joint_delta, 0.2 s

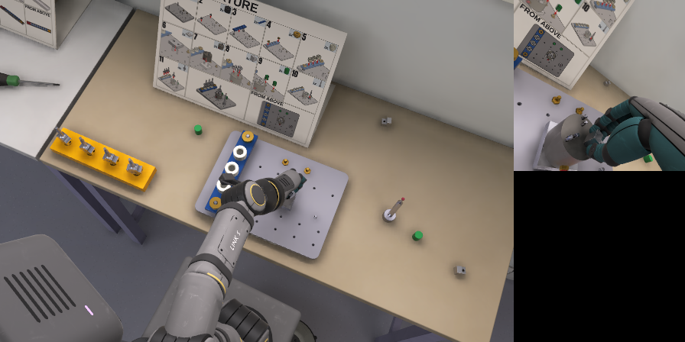R joints 11 -25 29 144 -33 32 68, 375 38 87, 7 -6 -100, 90 -42 9, 11, tips 10 32 104, 19 57 106, 5 55 107. Torso joints 475. Base. Camera 9 -63 1126, 34 16 -93, 44 -90 1

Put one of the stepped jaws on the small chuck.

R501500501501499499501501t500499500i500501500m500501500 B500500500
